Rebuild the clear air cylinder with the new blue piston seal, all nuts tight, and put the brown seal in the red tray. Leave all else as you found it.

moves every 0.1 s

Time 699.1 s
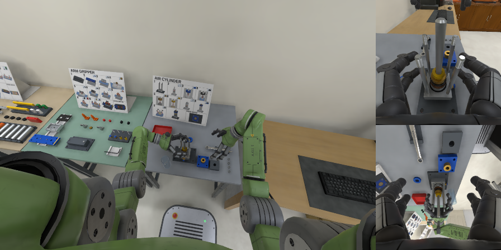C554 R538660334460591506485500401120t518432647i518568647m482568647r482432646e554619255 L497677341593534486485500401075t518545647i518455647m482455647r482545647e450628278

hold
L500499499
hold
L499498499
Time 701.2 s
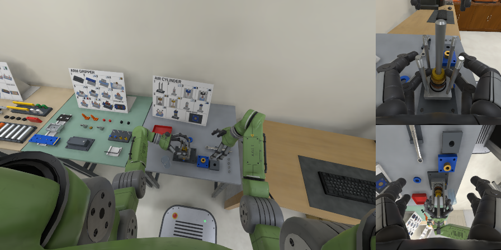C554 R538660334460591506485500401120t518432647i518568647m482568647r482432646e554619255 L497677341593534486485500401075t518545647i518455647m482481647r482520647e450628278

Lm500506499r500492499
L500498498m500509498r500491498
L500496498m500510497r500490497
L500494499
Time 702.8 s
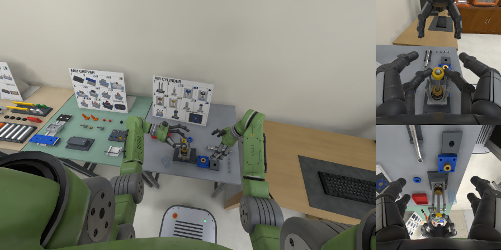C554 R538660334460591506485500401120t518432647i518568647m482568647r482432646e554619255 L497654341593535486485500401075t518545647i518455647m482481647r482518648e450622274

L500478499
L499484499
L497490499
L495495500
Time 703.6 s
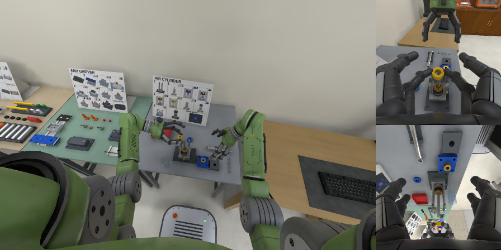C554 R538660334460591506485500401120t518432647i518568647m482568647r482432646e554619255 L491648343593534490490500401075t518545647i518455647m482481647r482518647e449619273

L477506506500493500500
L479510506500493500500
L482515505500494500500
L484520505500494500500
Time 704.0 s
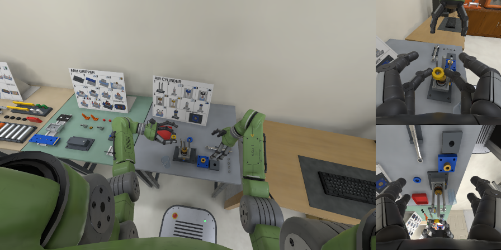C554 R538660334460591506485500401120t518432647i518568647m482568647r482432646e554619255 L482653346594534499499499400075t518545647i518455647m482481647r482518647e447620273

L486523504500493501500
L487523504500493501500
L488523503500493500500
L488524504500493500500
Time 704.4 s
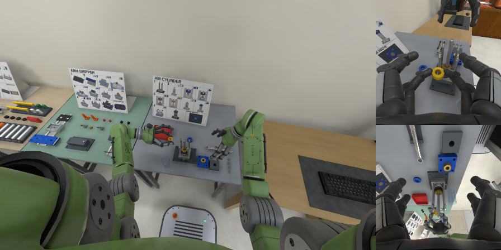C554 R538660334460591506485500401120t518432647i518568647m482568647r482432646e554619255 L477663348594534508509499400075t518545647i518455647m482481647r482518647e446624273

L488524504500493501500
L490524503501494501500
L493525502501496501500
L496526500
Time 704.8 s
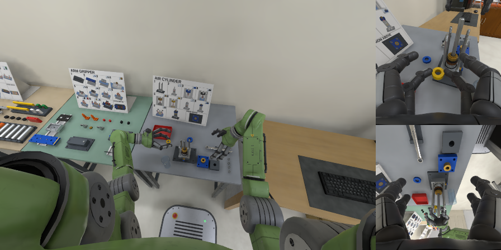C554 R538660334460591506485500401120t518432647i518568647m482568647r482432646e554619255 L473672350593534514515500401075t518545647i518455647m482481647r482518647e444627273

L498527499500499500500
L499527499500499500500
L500527499
L501527499
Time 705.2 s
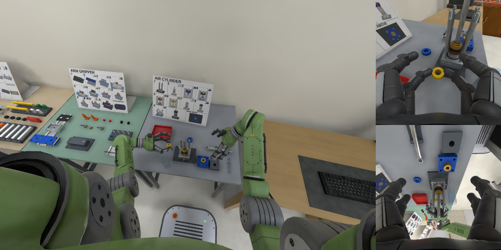C554 R538660334460591506485500401120t518432647i518568647m482568647r482432646e554619255 L473685350593534515516499401075t518545647i518455647m482481647r482518647e443630276

L501527499
L500524499
L500520499
L500514499
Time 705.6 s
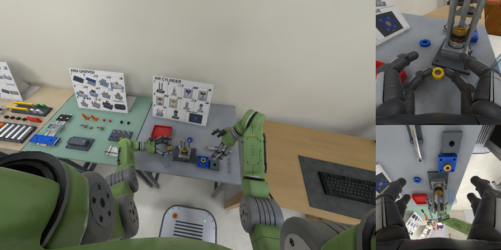C554 R538660334460591506485500401120t518432647i518568647m482568647r482432646e554619255 L473694350593534515516499401075t518545647i518455647m482482647r482518647e441632280

L501508499
L500503499
hold
hold
hold
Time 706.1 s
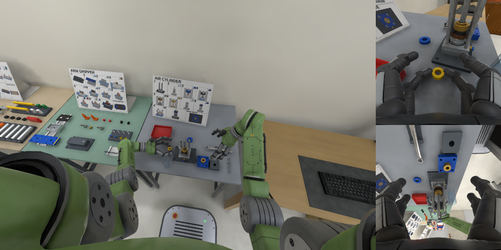C554 R538660334460591506485500401120t518432647i518568647m482568647r482432646e554619255 L473696350593534515516500401075t518545647i518455647m482482647r482518647e440632281

L501502499
L501504499
L500504499
L500503499
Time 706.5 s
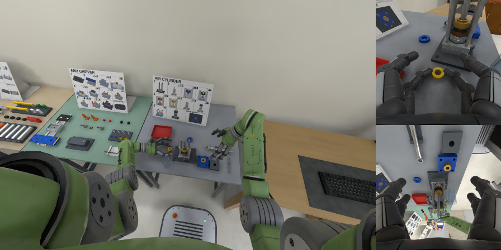C554 R538660334460591506485500401120t518432647i518568647m482568647r482432646e554619255 L473698350593534515516499401075t518545647i518455647m482482647r482518647e440632282

L500502499
L501502499
hold
Lr500494498
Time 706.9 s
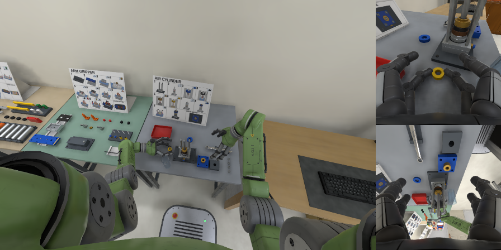C554 R538660334460591506485500401120t518432647i518568647m482568647r482432646e554619255 L473698350593534515516500401075t518545647i518455647m482482647r482519647e440632283

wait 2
L500500498t500495500i500505500m500502500r500498500
L500499498t500489500i500510500
Lt500488499i500511499r500498499
Lt500500499i500500499m500504498r500495498
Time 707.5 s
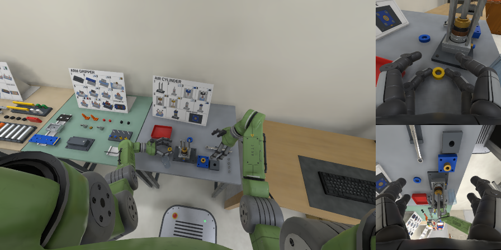C554 R538660334460591506485500401120t518432647i518568647m482568647r482432646e554619255 L473698350593534515516499401057t518536647i518463647m482481648r482520648e440632282

L501499499t500495500i500506500m500485499r500513499
Li500505500m500483498r500516498
L500497499m500483498r500516498
L500494499m500495500r500505500
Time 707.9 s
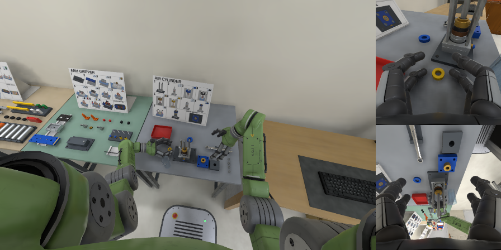C554 R538660334460591506485500401120t518432647i518568647m482568647r482432646e554619255 L473698350593534515516499401048t518531647i518468647m482467646r482532646e440632282

L501490499m500501501r500499501
L501486499m500504501
L500482499
L500481499
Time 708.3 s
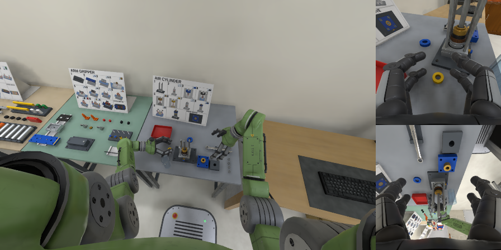C554 R538660334460591506485500401120t518432647i518568647m482568647r482432646e554619255 L473694350593534515516500401047t518531647i518469647m482468647r482532647e441631279

L500487499500500500500r500499500
hold
hold
hold
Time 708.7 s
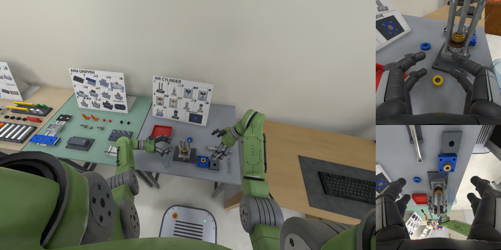C554 R538660334460591506485500401120t518432647i518568647m482568647r482432646e554619255 L473689350593535515516499401047t518531647i518469647m482469647r482531647e442631278

L501499499
Lt500503500i500498500m500497500r500503500
L501497498500501500500t500508500i500492500m500492500r500508500
L502494498500502499500t500514500i500486500m500486500r500513500
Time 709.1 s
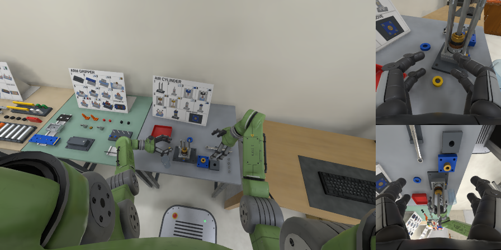C554 R538660334460591506485500401120t518432647i518568647m482568647r482432646e554619255 L473689350593534514515499401056t518536647i518465647m482465647r482536647e442631278

L504489496500503498500i500488500r500511500
L506484495500505498500
L508480494500506498500
L508478494501507497500
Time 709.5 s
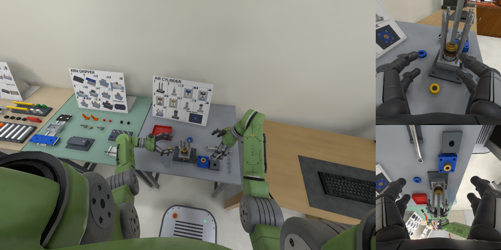C554 R538660334460591506485500401120t518432647i518568647m482568647r482432646e554619255 L475683348594532509510499400074t518545647i518455647m482455647r482544647e443629278

L509478494501507497500r500501500
L509479494500507497500
L510480494500507497500
L511482494500507497500
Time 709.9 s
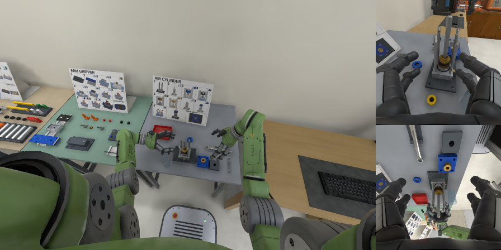C554 R538660334460591506485500401120t518432647i518568647m482568647r482432646e554619255 L479674345596528499499499400074t518545647i518455647m482455647r482545647e443627279

L513489493500506497500
L515496494500506498500
L518503494500506499500
L520508495500506500500
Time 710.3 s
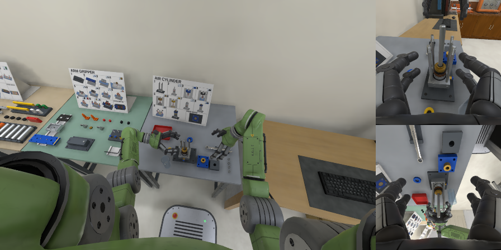C554 R538660334460591506485500401120t518432647i518568647m482568647r482432646e554619255 L486673343596526491490499400074t518545647i518455647m482455647r482545647e445626280

L520511494500505500500
L519511496500504500500
L518512495
L515511496501501500500
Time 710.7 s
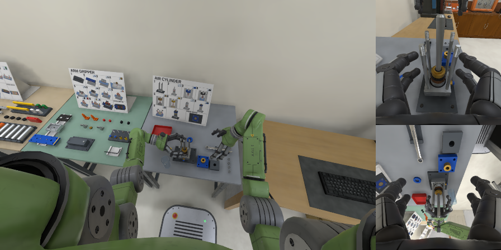C554 R538660334460591506485500401120t518432647i518568647m482568647r482432646e554619255 L493677341595526486485499401074t518545647i518455647m482455647r482545647e447627282

L511509497
L506506498
L503503499500500500500
hold
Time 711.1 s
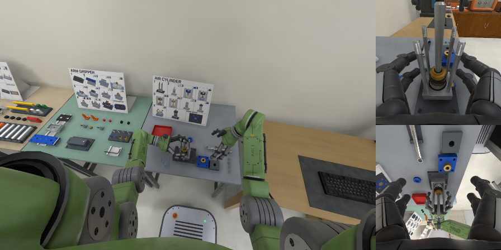C554 R538660334460591506485500401120t518432647i518568647m482568647r482432646e554619255 L496680341595526485485500401074t518545647i518455647m482455647r482545647e448628282

hold
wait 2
L499499499
L499500499
hold
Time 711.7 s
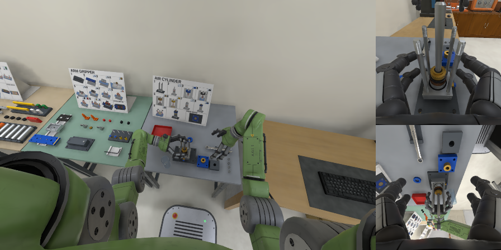C554 R538660334460591506485500401120t518432647i518568647m482568647r482432646e554619255 L496680341595526485485500401074t518545647i518455647m482455647r482545647e448628282

hold
hold
Lm500517500r500483500
Lm500515501r500485501
Lm500515501r500485501
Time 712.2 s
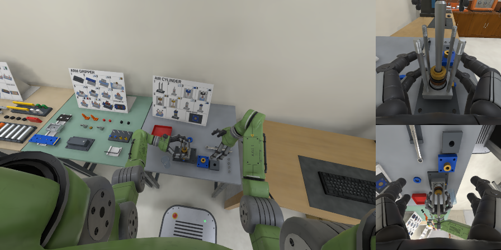C554 R538660334460591506485500401120t518432647i518568647m482568647r482432646e554619255 L496681341595526485485500401074t518545647i518455647m482466647r482534647e448628282

Lm500514500r500486500
Lm500514499r500486499
Lm500513499r500487499
Lm500510499r500488499
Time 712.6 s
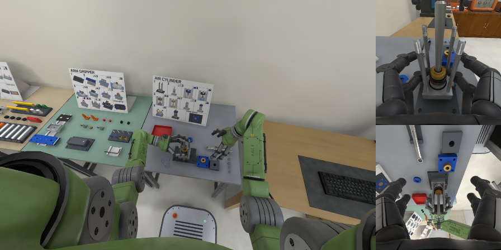C554 R538660334460591506485500401120t518432647i518568647m482568647r482432646e554619255 L496681341595526485485500401074t518545647i518455647m482478648r482523648e448628282

Lm500515497r500485497
hold
Lm500515496
hold
Lr500485496
Rt500503500i500497500m500497500r500503500
R497498499500498499500t500509500i500492500m500492500r500509500 L500500499
R494497500501495498500t500512500i500488500m500488500r500512500 L499500499
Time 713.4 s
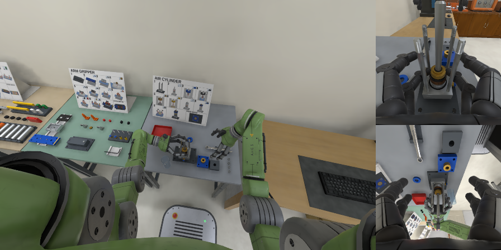C554 R537659334461592505487500401108t518438647i518562647m482562647r482438647e554619255 L496681341595526485485500401074t518545647i518455647m482478649r482522649e448628283

R489495502502490495500i500489500m500488500r500512500
R484493503503487493500t500506500i500489500m500488500r500512500
R481491504504484492500t500504500i500488500m500488500r500512500
R480490504504483492500t500505500i500488500m500488500r500512500
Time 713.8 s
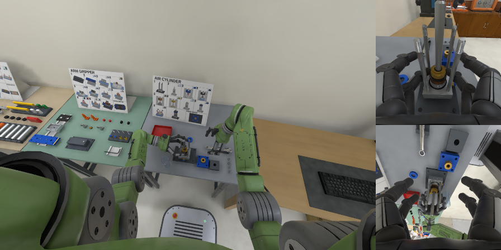C554 R531657335469595503507505400085t518447647i518548647m482548647r482453647e552616258 L495681341595526485485500401074t518545647i518455647m482478649r482522649e448628283

R480491503504483492500t500506500i500488500m500488500r500512500
R480490504504484492500t500508500i500488500m500488500r500512500
R480491503504484492500t500509500i500488500m500488500r500512500
R480490503504483492500t500509500i500488500m500488500r500512500
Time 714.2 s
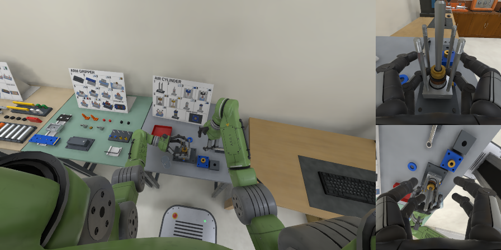C554 R523653337480598502531508405062t518456647i518534647m482534647r482467647e548612262 L496681341595526485485500401074t518545647i518455647m482478649r482522649e448628283

R480492503503482493500t500509500i500488500m500488500r500512500
R481493504503482494500t500511500i500495500m500495500r500505500
R482497504502482495500t500512500i500494500m500495500r500505500
R484498504502482496500t500513500m500497500
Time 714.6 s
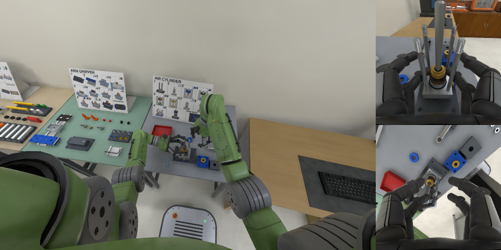C554 R516651339488599501553507415042t518468647i518526647m482526647r482474647e543608266 L496681341595526485485500401074t518545647i518455647m482478649r482522649e448628283

R484499504501482498500t500504499i500491498m500491498r500509498
R485499504501481498500t500515495i500475491m500475491r500525491
R485499504501481497500t500505499i500495499m500495499r500505499
R484499504502481497500t500515496i500486495m500486495r500514495
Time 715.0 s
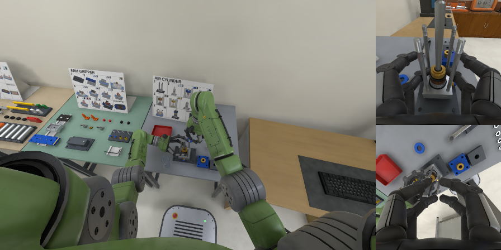C554 R509651341493600499576505435013t518481645i518511643m482511643r482490643e540605270 L496681341595526485485500401074t518545647i518455647m482478649r482522649e448628283

R484499504502481498500t500495502i500514504m500514504r500486504
R484499503501481498500
R485499504501481497500r500486504
R485500504501481497500t500497501m500506502
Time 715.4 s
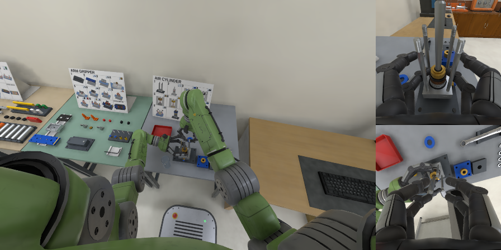C554 R503651343497600499591502459028t518477646i518522646m482522646r482478646e535602274 L496681341595526485485500401074t518545647i518455647m482478649r482522649e448628283

R486502503502482498500i500502501
R487505502502484498500
R492512501501487499500
R495517501500489500500
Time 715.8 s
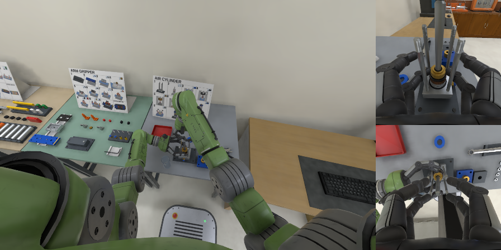C554 R498655345500600500598500479030t518477646i518523647m482523647r482477646e532602276 L496681341595526485485500401074t518545647i518455647m482478649r482522649e448628282

R499517500500493500500
R500512499501496500500
hold
hold
